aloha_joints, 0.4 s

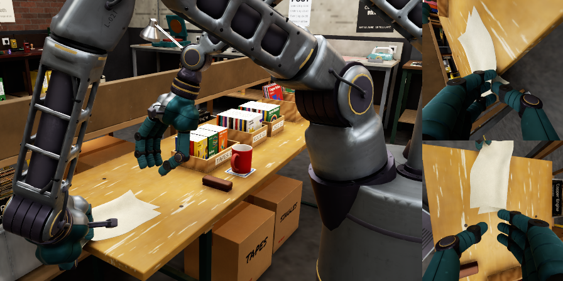R joints -61 63 -1 88 -1 28 17, 398 560 136, 4 35 -94, 72 64 27, 25, tips 0 -28 232, 37 25 235, 0 25 234, -37 25 235. L joints 114 36 18 106 60 51 -155, 186 793 36, 77 0 -64, -64 1 -77, 0, tips 0 13 231, 37 -3 232, 0 -15 236, -37 -1 232. Torso joints 43. Camera -665 613 580, 92 -19 -33, -20 -98 1
[1.989, 0.636, 0.308, 1.847, 1.047, 0.895, -2.703, 0.00, 0.000, 0.013, 0.231, 0.037, -0.003, 0.232, 0.000, -0.015, 0.236, -0.037, -0.001, 0.232, -1.061, 1.093, -0.025, 1.528, -0.017, 0.492, 0.300, 0.12, 0.000, -0.028, 0.232, 0.037, 0.025, 0.235, 0.000, 0.025, 0.234, -0.037, 0.025, 0.235, 0.043]

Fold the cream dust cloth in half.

[1.988, 0.635, 0.308, 1.848, 1.047, 0.895, -2.703, 0.00, 0.000, 0.003, 0.227, 0.037, -0.003, 0.232, 0.000, -0.003, 0.232, -0.037, -0.001, 0.232, -1.355, 1.199, -0.178, 1.472, -0.036, 0.463, 0.521, 0.12, 0.000, -0.028, 0.232, 0.037, 0.026, 0.235, 0.000, 0.026, 0.234, -0.037, 0.024, 0.235, 0.043]
